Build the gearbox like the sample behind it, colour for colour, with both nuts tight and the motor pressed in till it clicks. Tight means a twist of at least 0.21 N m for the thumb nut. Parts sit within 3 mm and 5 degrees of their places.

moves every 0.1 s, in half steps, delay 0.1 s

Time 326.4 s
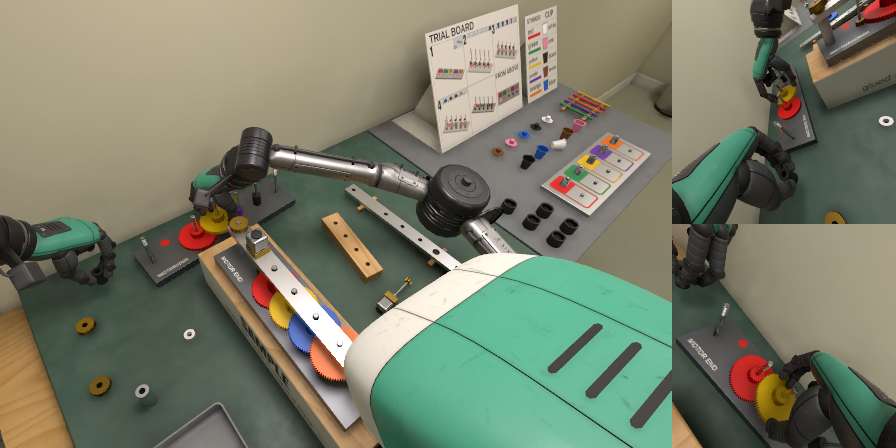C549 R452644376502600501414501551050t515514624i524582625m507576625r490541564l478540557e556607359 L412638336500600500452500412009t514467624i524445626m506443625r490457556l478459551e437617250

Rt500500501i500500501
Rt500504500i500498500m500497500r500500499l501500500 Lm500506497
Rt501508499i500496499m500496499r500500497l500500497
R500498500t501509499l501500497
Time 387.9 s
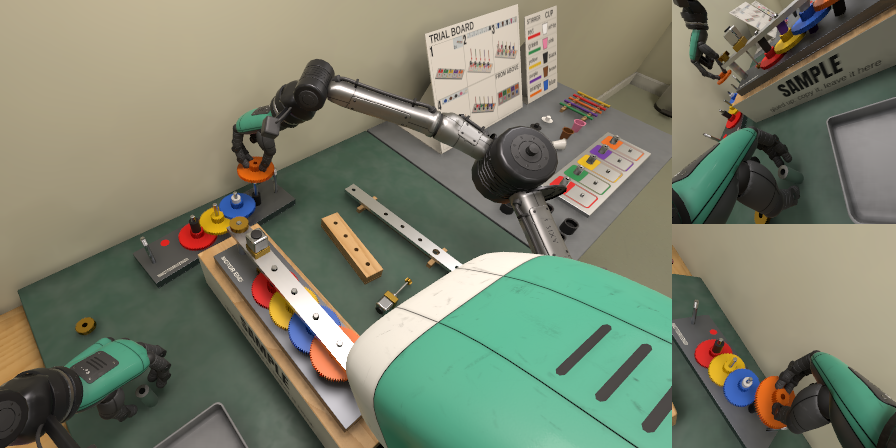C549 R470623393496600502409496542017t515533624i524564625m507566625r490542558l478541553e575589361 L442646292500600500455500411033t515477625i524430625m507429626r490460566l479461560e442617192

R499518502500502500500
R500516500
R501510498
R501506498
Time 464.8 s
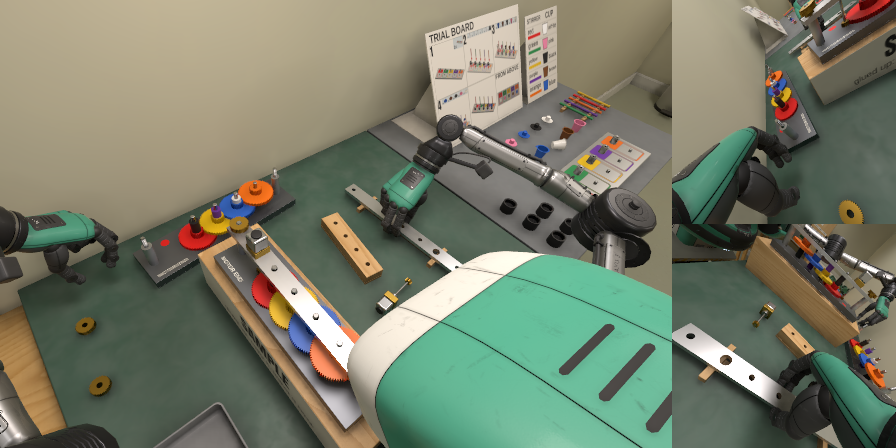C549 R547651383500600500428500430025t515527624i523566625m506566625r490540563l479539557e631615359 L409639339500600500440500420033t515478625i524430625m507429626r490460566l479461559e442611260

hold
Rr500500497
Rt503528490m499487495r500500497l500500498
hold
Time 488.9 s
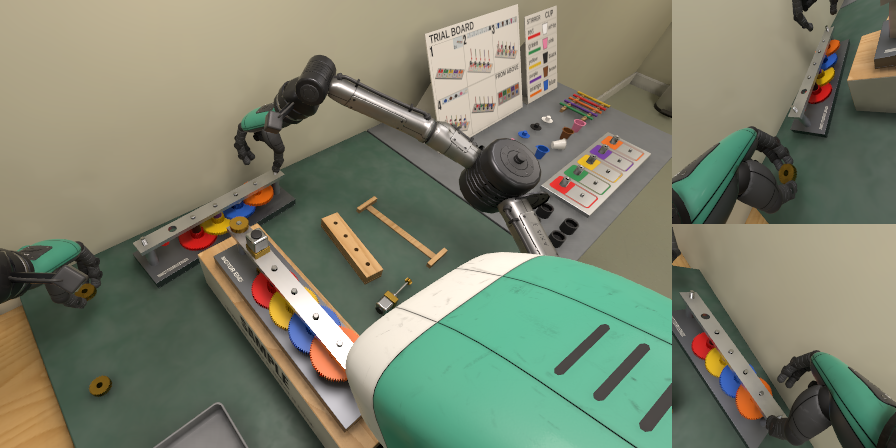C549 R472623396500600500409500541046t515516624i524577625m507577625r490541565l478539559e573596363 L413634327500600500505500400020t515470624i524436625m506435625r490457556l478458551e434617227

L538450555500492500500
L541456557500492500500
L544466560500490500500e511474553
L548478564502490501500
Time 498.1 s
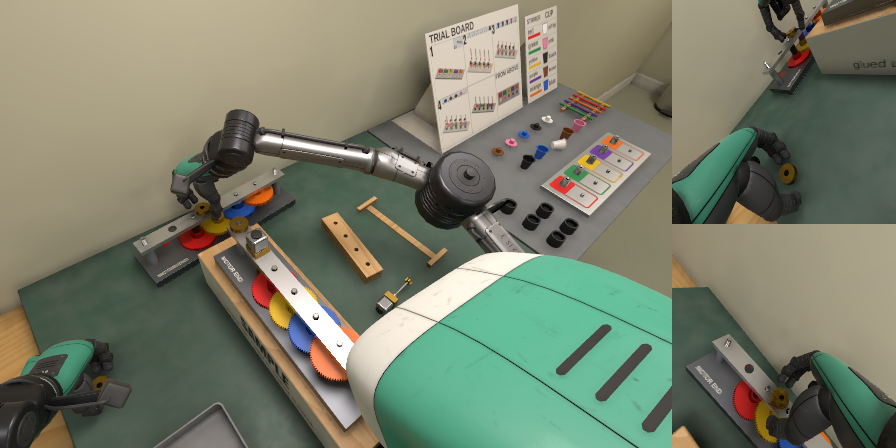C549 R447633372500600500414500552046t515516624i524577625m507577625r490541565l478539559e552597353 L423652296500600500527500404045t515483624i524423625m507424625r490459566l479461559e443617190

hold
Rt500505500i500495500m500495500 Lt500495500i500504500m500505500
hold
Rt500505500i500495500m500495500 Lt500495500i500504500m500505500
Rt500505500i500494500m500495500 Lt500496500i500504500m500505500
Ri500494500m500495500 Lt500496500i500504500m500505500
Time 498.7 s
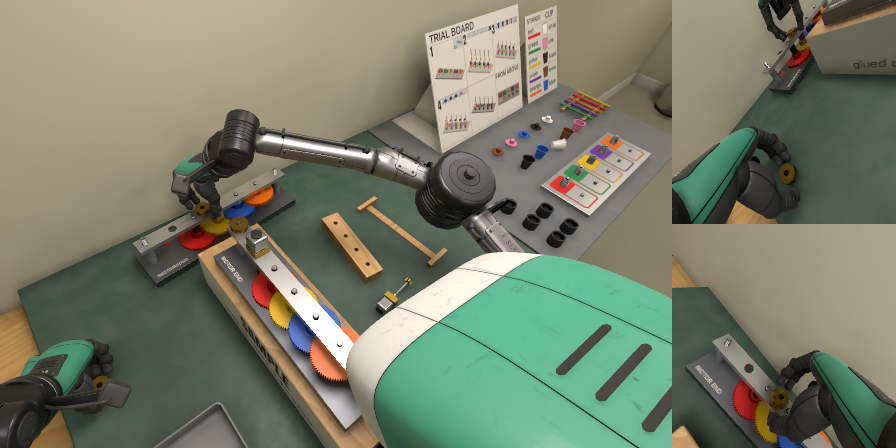C549 R447633372500600500414500552037t516520625i524572625m507573625r490541565l478539559e552597353 L423652296500600500527500404036t515479624i524427625m507428625r490459566l479461559e443617190

Rt499504500i500494500m500495500 Lt500496500i500504500m500505500
Rt499505500i500494500m500495500 Lt500496500i500504500m500505500
Rt500505500i500494500m500495500 Lt500496500i500504500m500505500
Rt500505500i500494500m500495500 Lt500496500i500504500m500505500
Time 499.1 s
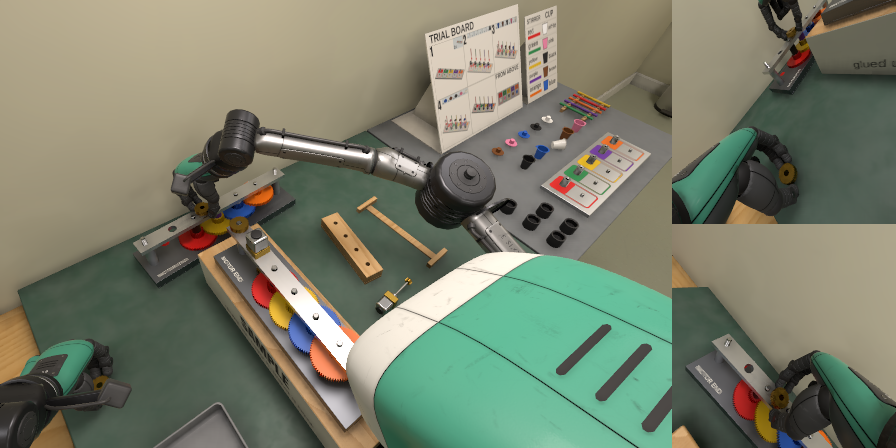C549 R447633372500600500414500552025t515526625i524565626m507566625r490541565l478539559e552597353 L423652296500600500527500404025t515474624i524432625m507435625r490459566l479461559e443617190

Rt500501500i499499500m500495500 Lt500500499i500504500m500501500
Rt500505499i499497499m500499499 Li500504500
Rt501512497i499494498m499497498r500500499l501501499 Lt500496499i500501500m500503499
Rt502518495i499491497m499495497r500500497l501501497 Lt501488498i500502499m500506498r500500498l500500499
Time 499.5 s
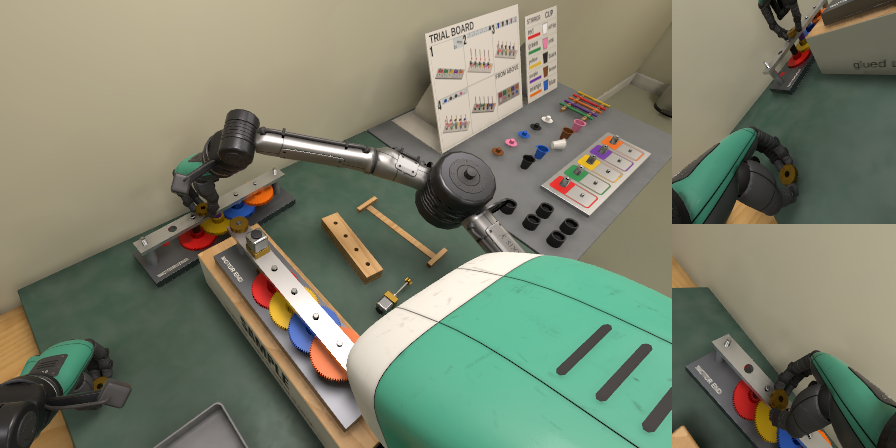C549 R447633372500600500414500552022t515526625i524563626m507563625r490541565l478539559e552597353 L423652296500600500527500404023t515474624i524436625m507436626r490459566l479461559e443617190

Rt502514496i499493498m500495498 Lt501487498r500500497l500500497
Ri498492497m500494498r500500497 Lt501487498i499504499m499506498
Rr500500497l500500498 Lt501488497i499505498m499507497r500500497
Rt502514496i498491497l500500498 Li499506498r500500497l501499498
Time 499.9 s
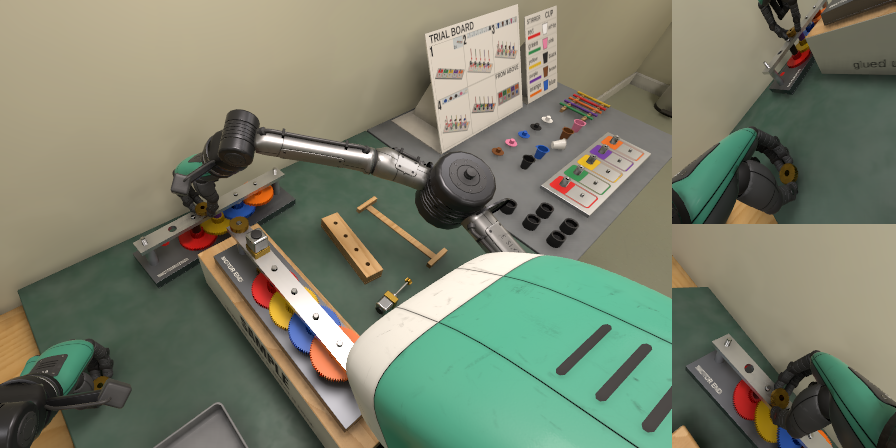C549 R447633372500600500414500552020t515528624i524563626m506563625r490541562l479540556e552597353 L423652296500600500527500404020t515471624i524435625m506437626r490460564l479461556e443617190

Rr500500497l500500498 Ll501499498
Rt502515496r500500497l500501498 Lt501488497r500500497l500499498
Rl500501498
Rm500494498r500501498l500501498 Lr500499497l500500498
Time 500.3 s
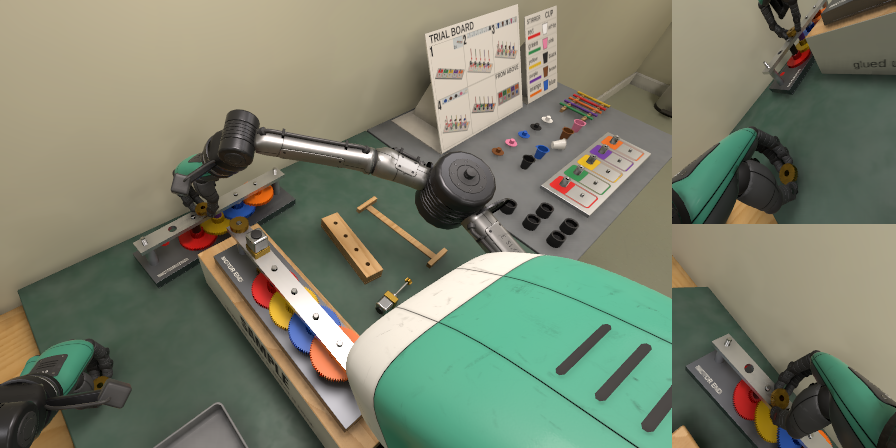C549 R447633372500600500414500552020t515528624i524562625m506563625r490541559l479540554e552597353 L423652296500600500527500404020t515471624i524435625m506437625r490459561l479460554e443617190

Rt502516496l500501498 L503496500
R501494498i498490498r499501498 L503494500r500499497l500499498
R501490498i498490497r499501499 L500490500
R500486500t502516495m500493497 L500486500
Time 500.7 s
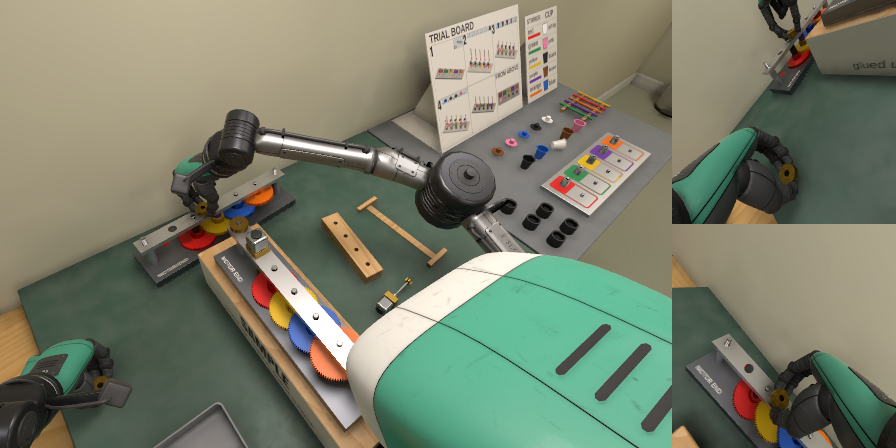C549 R447633372500600500414500552020t515528624i524563626m506563625r490542557l478541552e552596353 L423652296500600500527500404020t515471624i524435625m506437625r490459558l479459552e443617190

R500488500 L501486498t500488497r500499499l500499499
R500490500 L501488498
R501488498t502517495r500501499 L500484500
R501482498 L499474502
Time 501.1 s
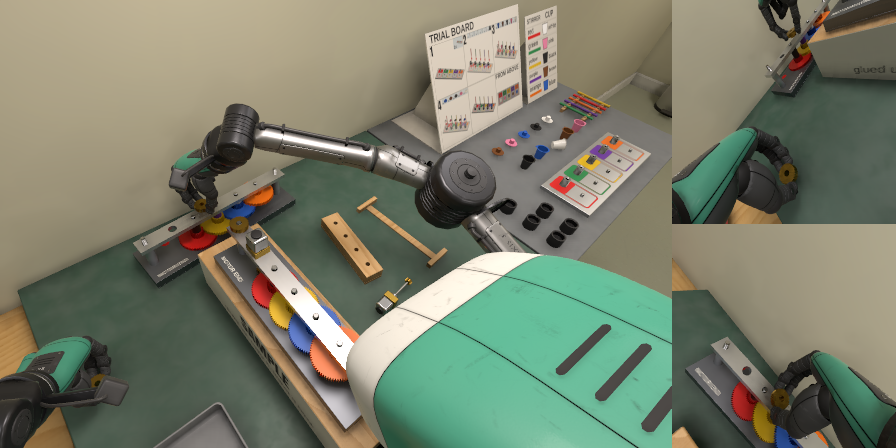C549 R447631372500600500414500552020t515528624i524562626m506563625r490542556l478542551e552596352 L423649296500600500527500404020t515471624i524435625m506437625r490458556l478458551e443617191

R502478501 L500464503500498500500
R505476504500498500500 L501460506500496500500
R509478508500494500500 L501456514500492500500
R515482513500490500500 L502458525500486500500e483492533
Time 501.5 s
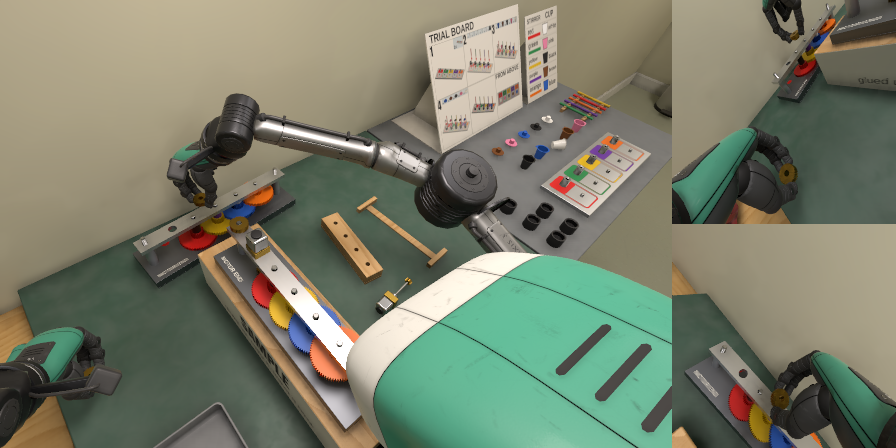C549 R447627372500600500414500551020t515528624i524562626m506563625r490543556l478542551e552594352 L423642296500600500528500404020t515471624i524435625m506437625r490458556l478458551e442616193

R520488519500488500500 L503460537500480500500
R525494523500486500500 L504464545500478500500
R528500526498484499500 L504470548500476500500
R527498527500482500500e524506518 L504472548500474500500
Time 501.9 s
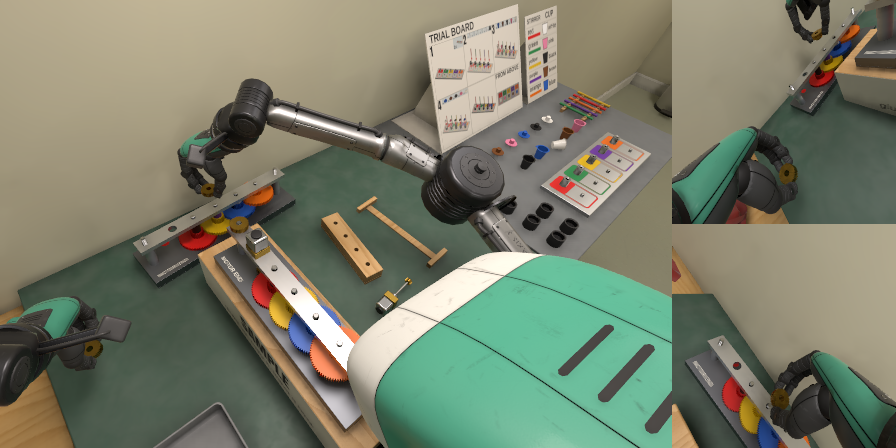C549 R451624376500600500410500544020t515528624i524562626m506563625r490543556l478542551e555595354 L423634304500600500541500409020t515471624i524435625m506437625r490458556l478458551e438615202

R527496527500482500500 L503470547499474502500e484486562
R527498527500484500500 L500470547499474502500t501487497r499499499
R528494526499484502500 L500466547502476501500t501486496i499506499
R529498527500484500500 L503476547502476501500t501484495i498507498m500508497
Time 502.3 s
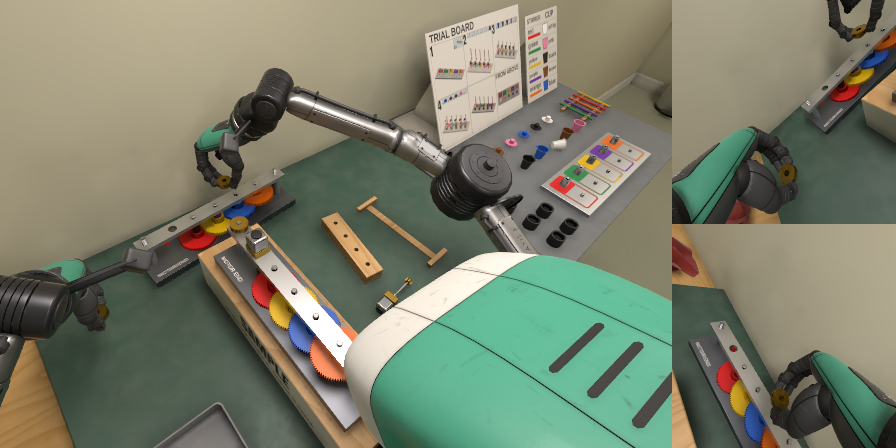C549 R457624382500600500405500531020t515528624i524562626m506563625r490543556l478542551e560596358 L424628314500600500558499419020t515471624i524435625m506437625r490458556l478458551e435612216

R529498527500484500500 L504480548502474501500
R528498526498484499500 L504482545500474500500t501484495i498508498
R526496525498484499500 L504486545499476502500i499508498
R525498526500484500500 L504492545500476503500
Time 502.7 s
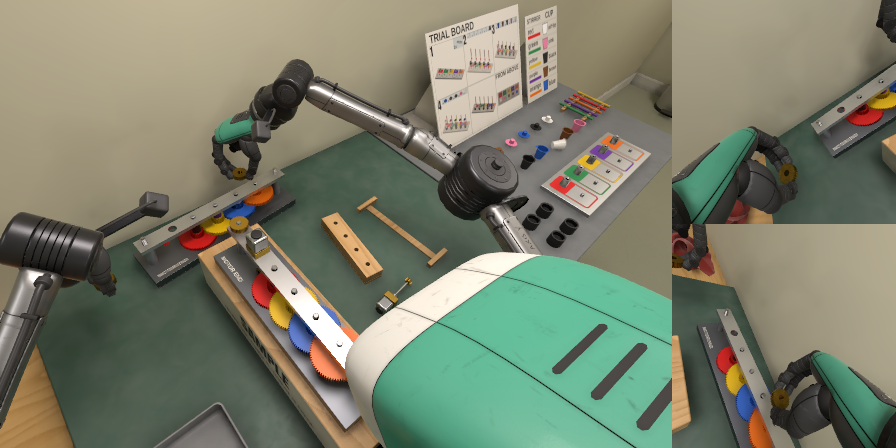C549 R464623389500600500402500518020t515528624i524562626m506563625r490543556l478542551e565599361 L424623326501600500574499433020t515471624i523435625m506437625r490457556l478458551e434609233

R525500526500482500500 L506498546502474501500
R527498527500482500500 L504500548500474500500
R528496526500484500500 L504500548500476500500
R528498526500484500500 L504500545500476500500
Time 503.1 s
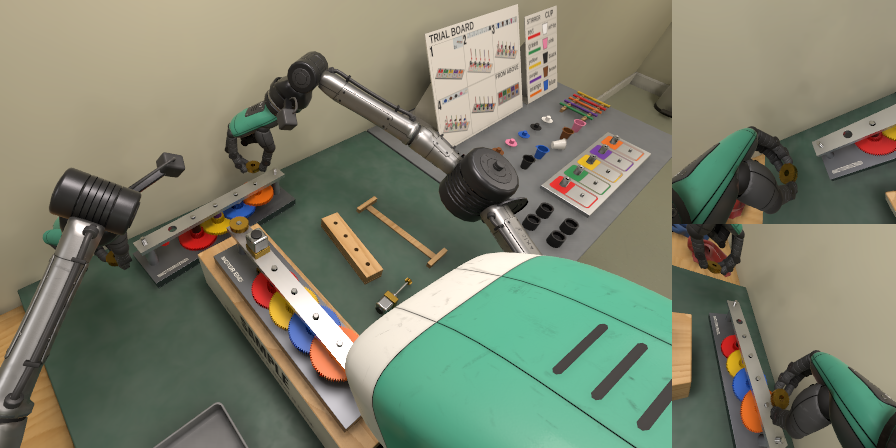C549 R469623394500600500400500506020t515528624i524562626m506563625r490543556l478542551e565600362 L425622335500600500585500447020t515471624i524435625m506437625r490457556l478458551e436607243

R528498523500484500500 L504500542500474503500
R526500525500484500500 L504500542500474503500e523482553
R524502525500486500500e497496497 L504500539500478500500
R519506518501490498500 L503502534500482500500
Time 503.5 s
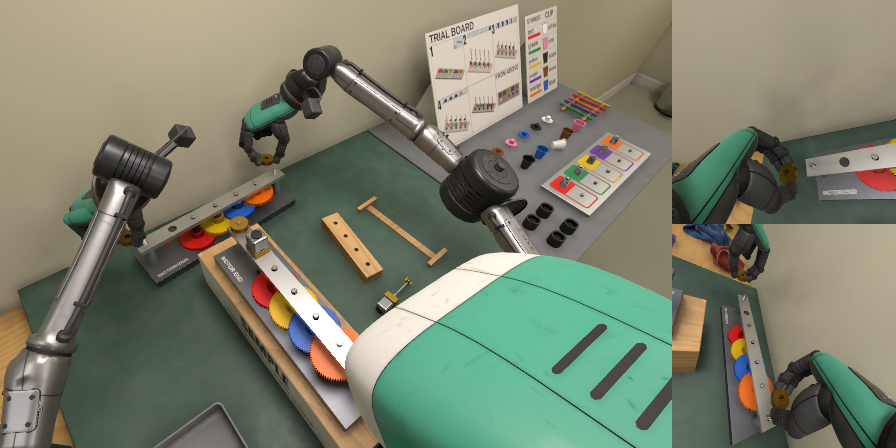C549 R475623399499600500400499494020t515528624i524562626m506563625r490543556l478542551e566602362 L426623345500600500593500464020t515471624i524435625m506437625r490457556l478458551e441604256

R511506509500494500500 L504506524502488501500
R506516502500496500500 L503518513502492501500
R502514501 L499518504
R500510500 L500514500
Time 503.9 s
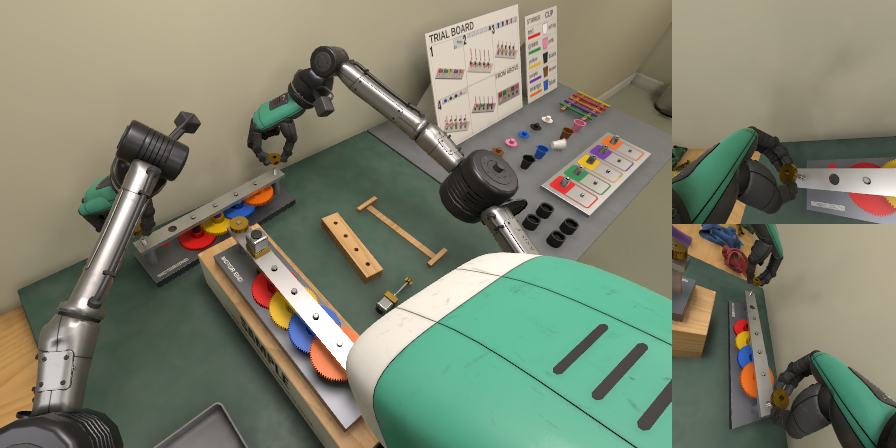C549 R478626402500600500401500488020t515528624i524562626m506563625r490543556l478542551e567602363 L426625351500600500597500474020t515471624i524435625m506437625r490457556l478458551e444603263

L501508498
L501502498
hold
hold
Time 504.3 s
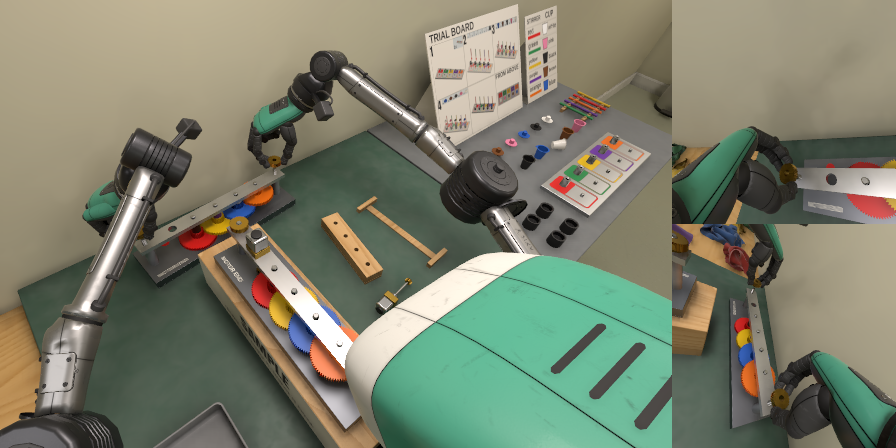C549 R478627402500600500401500488020t515528624i524562626m506563625r490543556l478542551e567603363 L426627351500600500597500474020t515471624i524435625m506437625r490457556l478458551e444604262

R500500500 L499500502
R499502502 L500502503
R500502500 L502504501
R501504498 L500504500
R503504500 L500504500
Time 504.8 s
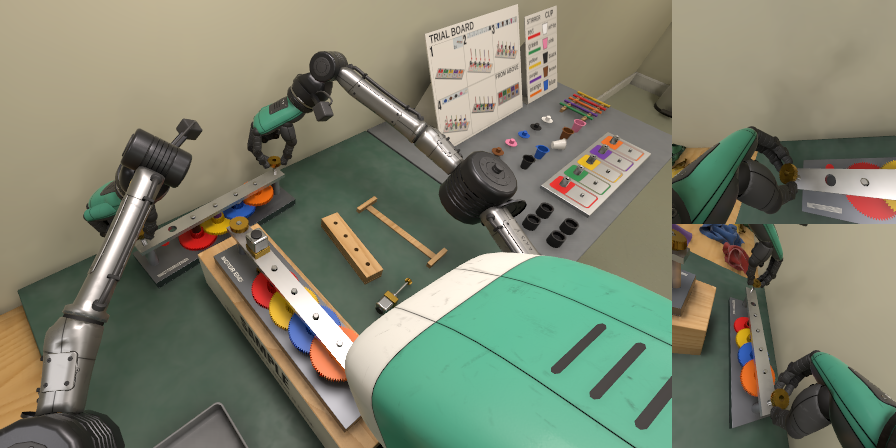C549 R477628403500600500401500488020t515528624i524562626m506563625r490543556l478542551e567603363 L426628351500600500596500474020t515471624i524435625m506437625r490457556l478458551e444604263

R502504501 L500504500
R500502500 L500504500
L500504500
R500500497
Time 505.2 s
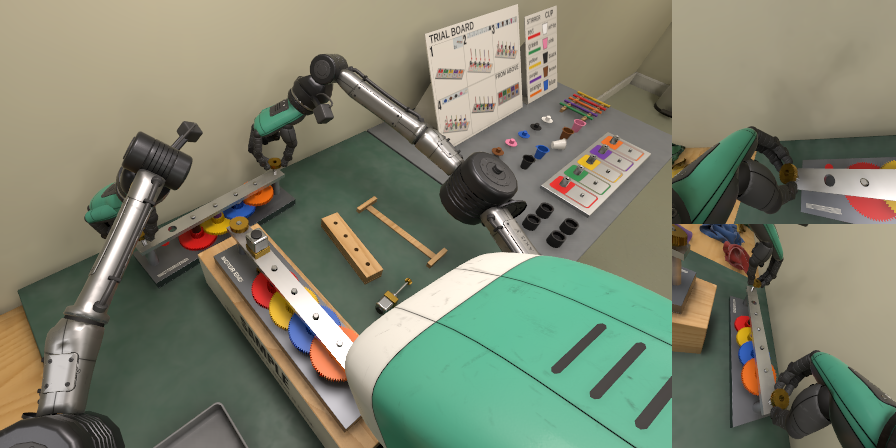C549 R477629403500600500401500488020t515528624i524562626m506563625r490543556l478542551e567604363 L426629351500600500596500474020t515471624i524435625m506437625r490457556l478458551e444605263

hold
hold
hold
L501500498
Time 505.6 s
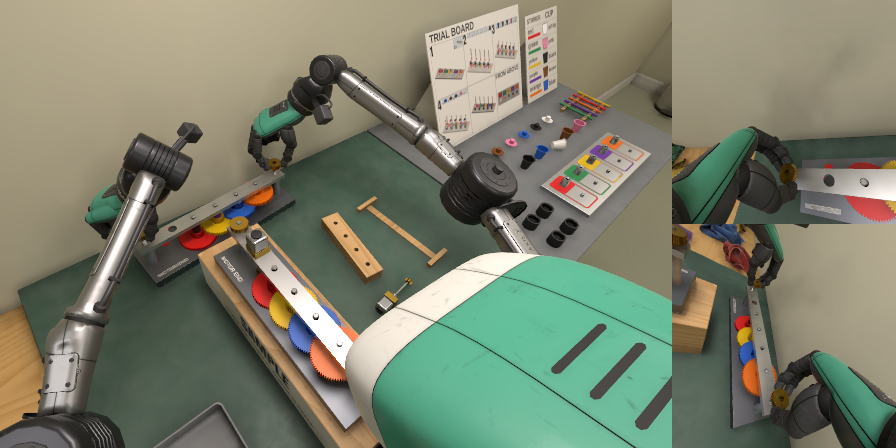C549 R477629403500600500401500488020t515528624i524562626m506563625r490543556l478542551e567604363 L426629351500600500596500474019t515471624i524435625m506437625r490457556l478458551e444605263

R500500500
hold
R500502500 L501500498
hold
R503502500
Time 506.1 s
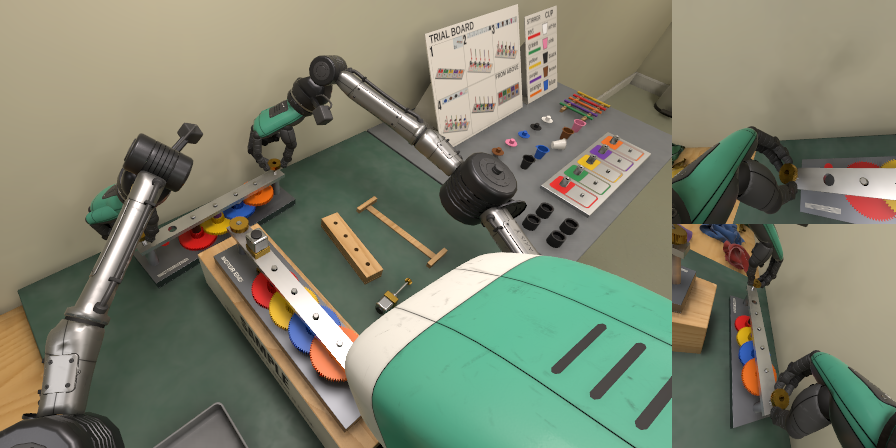C549 R477629403500600500401500488020t515528624i524562626m506563625r490543556l478542551e567604363 L426629351500600500596500474019t515471624i524435625m506437625r490457556l478458551e444605262

R503502500
R501502498
hold
Lt500485495i499509497
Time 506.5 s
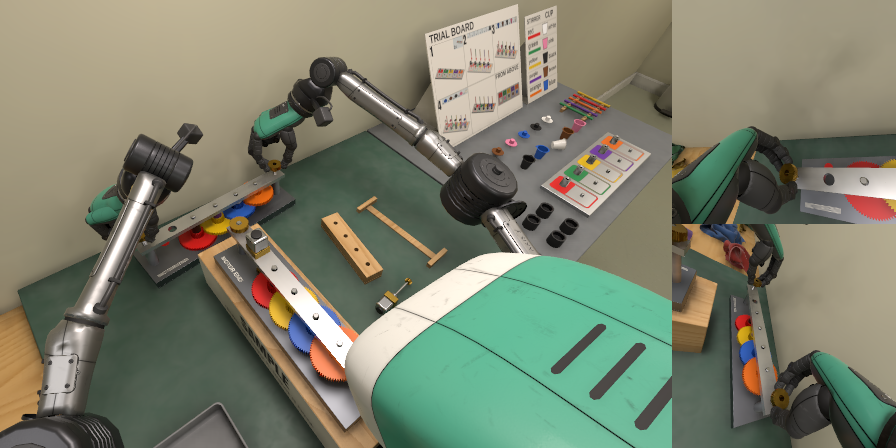C549 R477630403500600500401500488020t515528624i524562626m506563625r490543556l478542551e567604363 L426630351500600500596500474019t515471624i524435625m506437625r490457556l478458551e444605262

hold
Rt501517495
Lt501487497i498507498m500507498
Lt501489497i498505498m500506498
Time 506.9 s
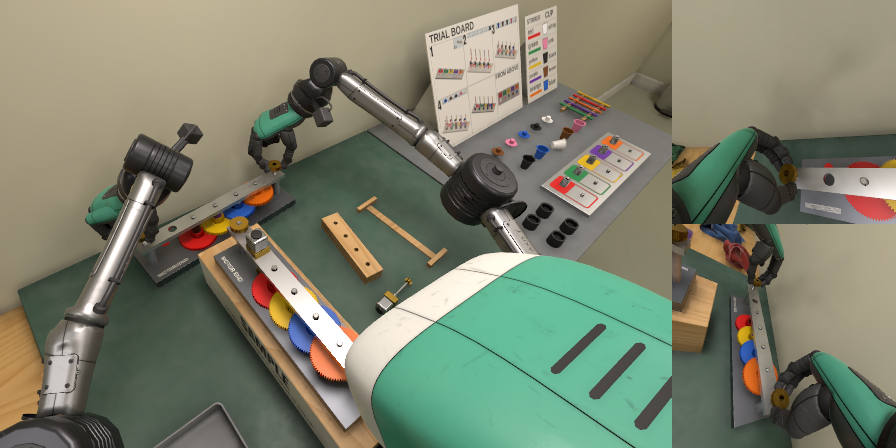C549 R477630403500600500401500488020t514528624i524562626m506563625r490543556l478542551e568604363 L426630351500600500597500474019t514471624i524436625m506437625r490457556l478458551e444605262

R500500500 L501500498
R500502500 L501502498i499505499
R503502500
R503502500 L498502499
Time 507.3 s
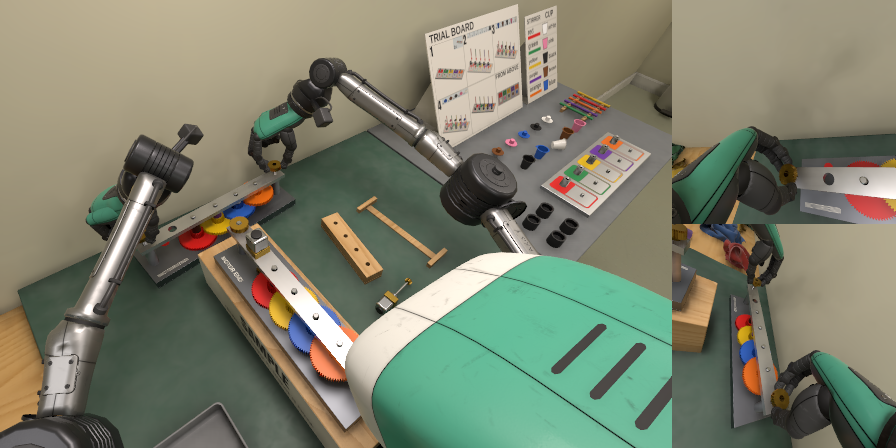C549 R477631403500600500401500488020t514528624i524562626m506563625r490543556l478542551e568605364 L426630351500600500596500474020t514471624i523435625m506437626r490457556l478458551e444606262

L498504499
L501504498
R502502501
hold
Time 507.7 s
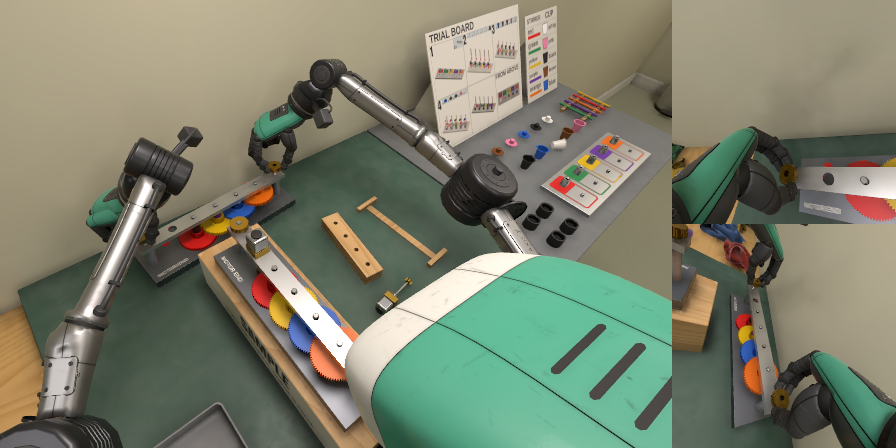C549 R477631403500600500401500488020t514528624i524562626m506563625r490543556l478542551e568605364 L426631351500600500596500474020t514471624i523436625m506437626r490457556l478458551e444606262

hold
hold
R501500498 L500502500
R501502498 L500504503
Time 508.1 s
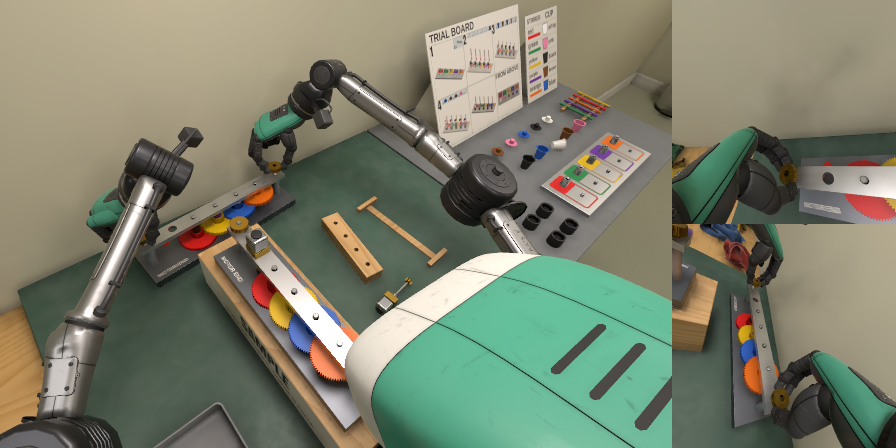C549 R477631403500600500401500488020t514528624i524562626m506563625r490543556l478542551e568605364 L426631351500600500596500474020t514471624i523436625m506437626r490457556l478458551e443606262

Rt503517496i499489497 L502504501
R503502500 L500504500
hold
Lt502487497i499506498
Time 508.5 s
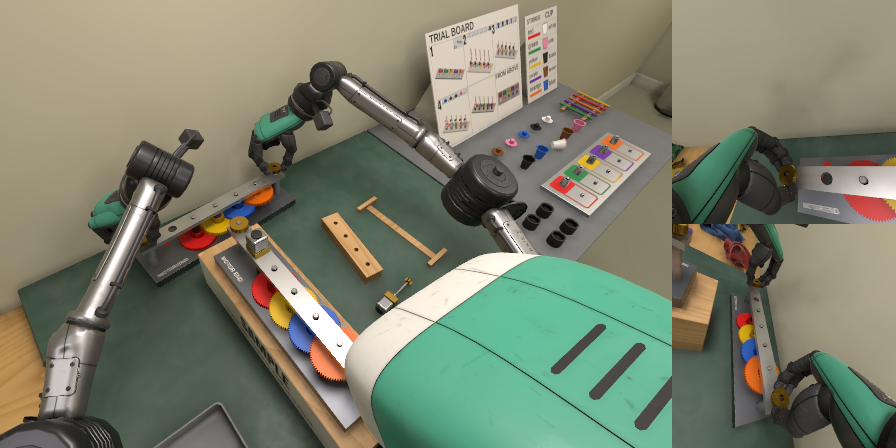C549 R478632403500600500401500488019t514529624i525562626m506564625r490543556l478542551e568605364 L426632351500600500596500474020t514472624i523436625m506438625r490457556l478458551e443607262

R501498498 Lt503485496m500506498
Lt503483495i499507497m500507497
Lt503482495i499507498
L503502500m500507497
R501500498
R501502498 L501504498
Rt504517495i497489496m499492497 L500506500
hold
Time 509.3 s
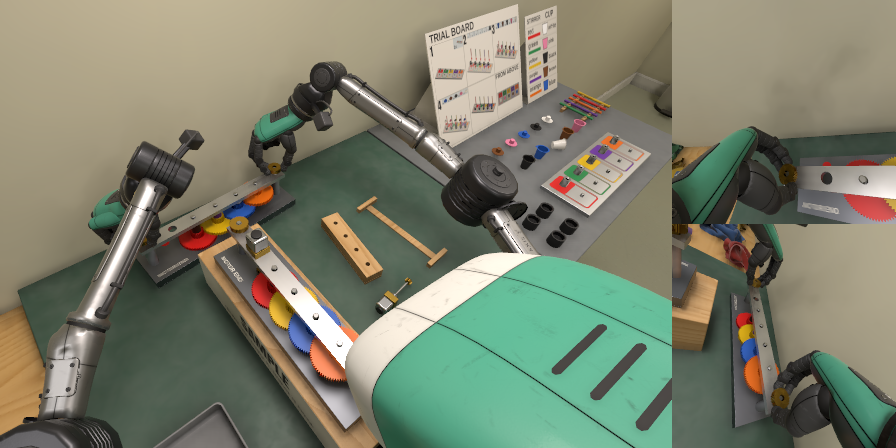C549 R478632403499600500401499488019t514529624i525562626m506564625r490543556l478542551e568606364 L426632351500600500596500474020t514471624i523436625m506438625r490457556l478458551e443607262

hold
R501502498498514499500 L503506500500514500500
R500502500498528499500 L503506500500532500500
R502502501500542500500 L502506501498546499500
R502502501500552500500e540486508 L500506500498556499500
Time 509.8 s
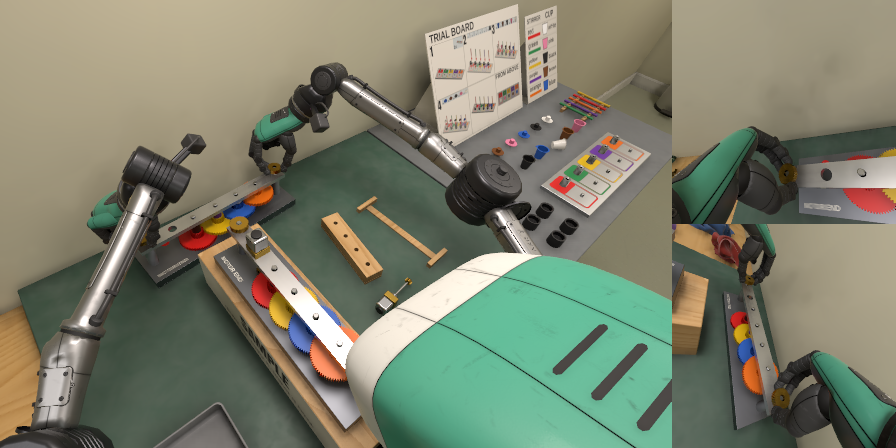C549 R477632402500600500400500498019t514529624i525562626m506563625r490543556l478542551e571606365 L426632351499600501593501463020t515471624i523436625m506438625r490457556l478458551e442608259

R500502500500562500500 L502506501500568500500
R500502500501570498500 L502506501500576500500
R501502498500576500500 L503506500498582499500
R501502498500578500500e495464491 L502506501500586497500t500484495i499509497
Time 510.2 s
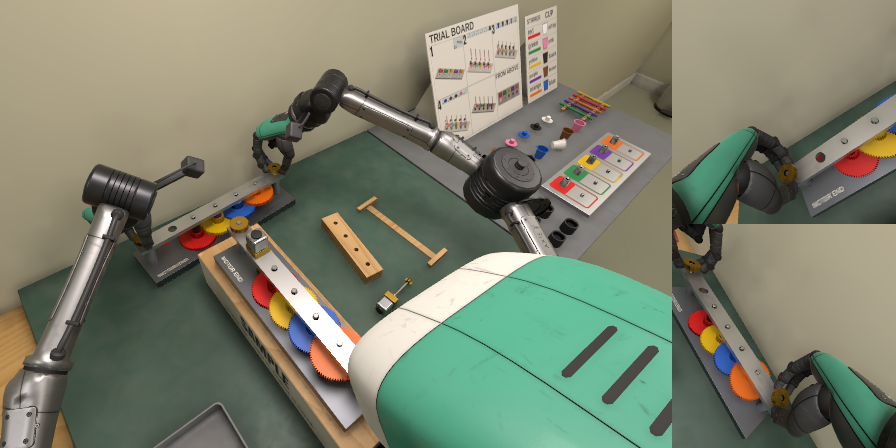C549 R477632403500600500409500542019t514529624i525562626m506563625r490543556l478542551e577602366 L426632351499600500565500424019t516471624i523435625m506437625r490457556l478458551e438611251

R500502500500580500500 L503504500501586498500
R500500500501580498500 L503504500501586498500
R500500500500576497500 L502504501500584500500
R500500500498572499500 L503504500500580500500
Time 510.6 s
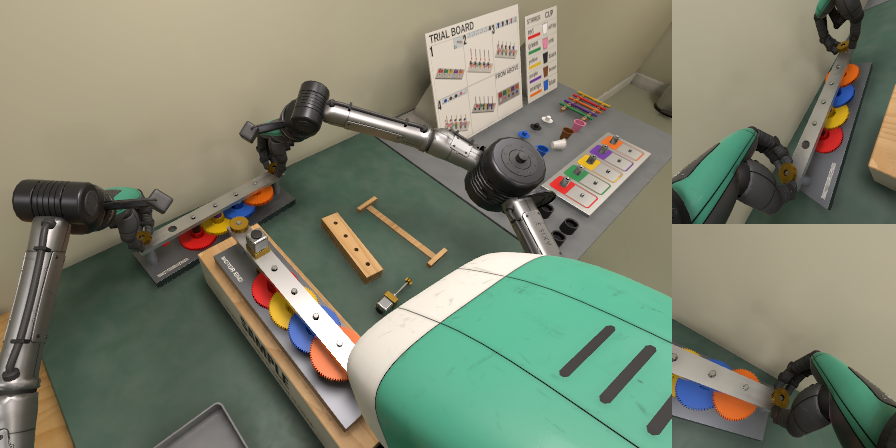C549 R477632403500600500448500586019t515529624i525562626m506563625r490543556l478542551e574595363 L426632351500600500507500400019t515470624i524436625m506437625r490457556l478458551e438614250

R501500498500566500500 L503504500500572500500
R501500498501558498500e448490472 L503502500500564500500
R501500498501548498500i497488496m500493498 L503502500500552500500e521482544
R501500498501536498500 L503502500498538499500
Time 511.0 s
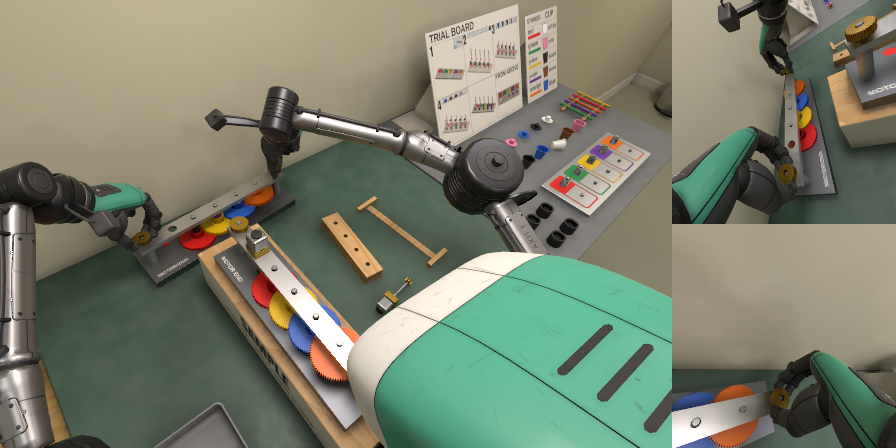C549 R477632403499600500496500600019t515529624i525562626m506563625r490543556l478542551e562593358 L426632351500600500455500411019t514471624i524436625m506437625r490457556l478458551e441614259

R501500498500518500500 L503502500498522499500
L503502500500508500500
hold
hold
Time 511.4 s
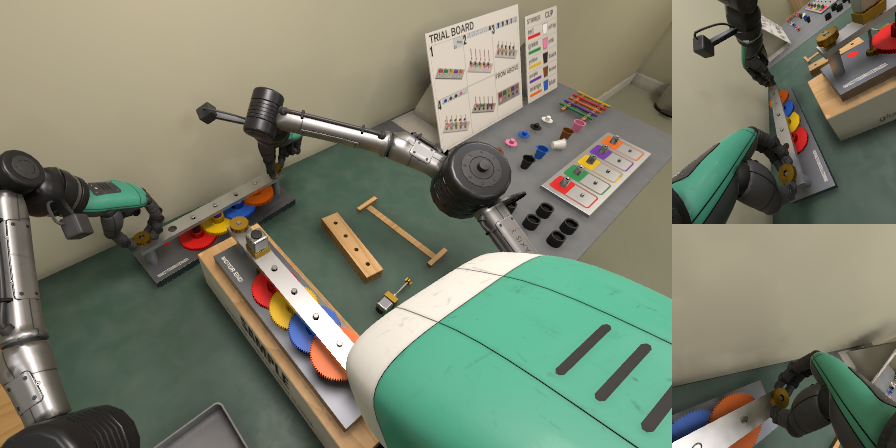C549 R477632403499600500513500599019t515529625i524563626m506563625r490543556l478542551e557593355 L426632351500600500440500420019t514471624i524436624m506437625r490457556l478458551e444611264

Rt502513496i498490497m500495498 Lt502488497i499506498m500506498
Rt501504499i499497499m500498499 Lt501496499i500502499m500502499
Rt500499500i500501500m500501500 Lt500501500i500499500m500499500
Rt500499500i500501500 Lt500501500i500499500
Rt500498500i500502500m500502500 Lt500502500i500498500m500498500
Rt500498500i500502500m500502500 Lt500502500i500497500m500497500
Rt500495500i500506500m500506500r500499501l500499501 L501500498t500505500i500494501m500492500r500501501l500501501
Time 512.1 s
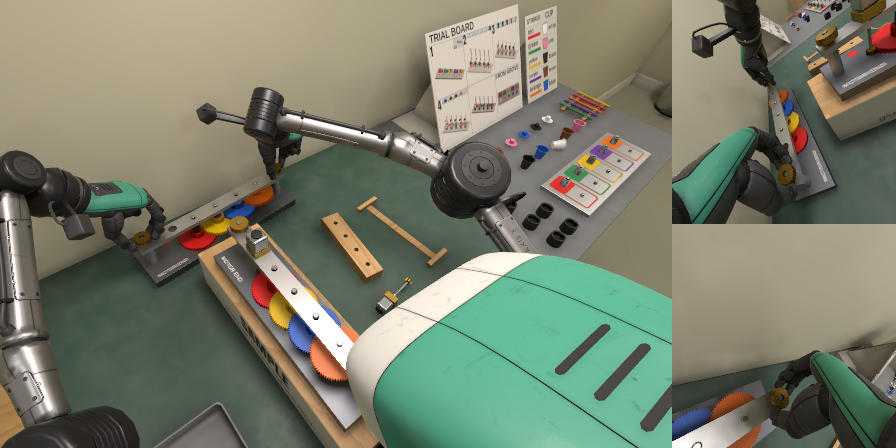C549 R478632403500600500512500599025t515526625i524566626m505565625r490543556l478542551e557593355 L426633351500600500440500420025t514474624i524434624m506434625r490457556l478458551e444611264

Rt500493500i499510499m500509500r500497503l500499504 Lt501506500i500494501m500491500r500501502l500500503
Ri499507499r500498506l500499503 Lm500494500r500502506l500501504
Rt500497500m501504500r500499504l501499506 Li500497500r500501504l501502506
Rr500500503l501499504 Lr501503504
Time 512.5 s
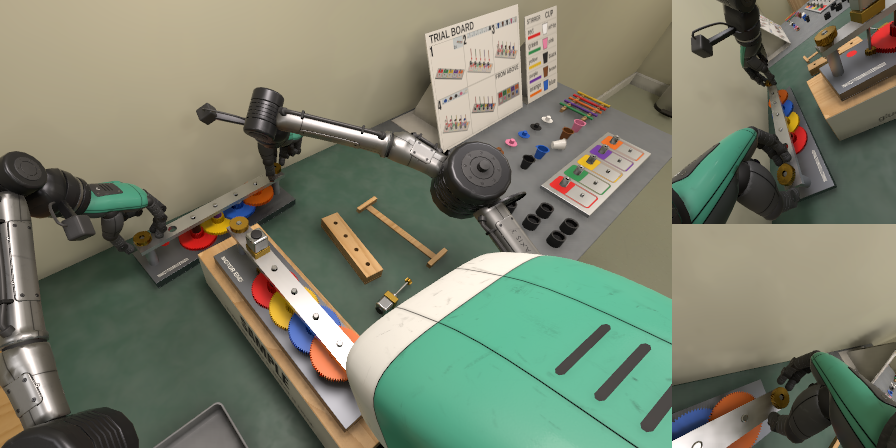C549 R478632402500600500512500599039t515520625i523574625m506574625r490540561l478540555e557593355 L426633351500600500440500420038t515480624i524428625m506426625r490459560l478459555e444612264

Rr500500502l501499504 Lr501502504l500501502
Rr500500502l500500502 Ll500500502
Rr500500502 Lr500500502
Rr500500502l500500501 Lr499499502l501501502
Rr500500502
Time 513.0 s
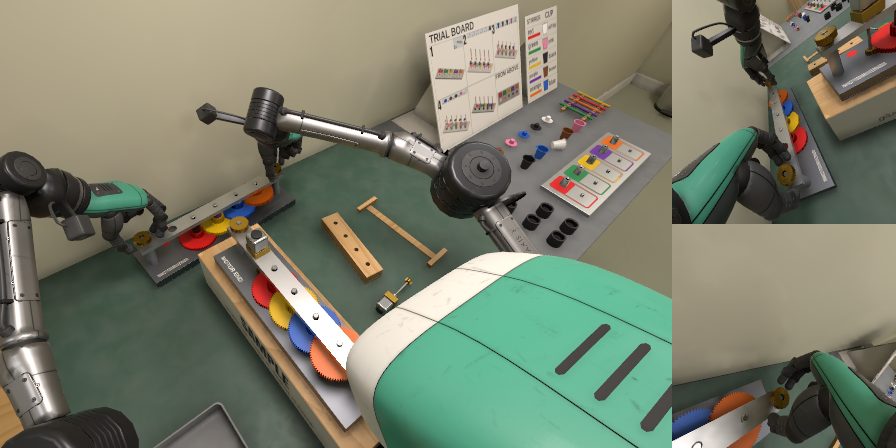C549 R477632402500600500512500599039t515520625i523574625m506574625r490540564l478539559e557593355 L426633351500600500440500420039t515480624i524427625m506426625r490461565l479461559e444612264

Rr500500502 Lr500499501
R501500498500498500500 L500498500500498500500
R501500498500484500500 L500498500500482500500
R500498500500466500500 L501498498500462500500
R502496501500450500500 L501498498500442500500
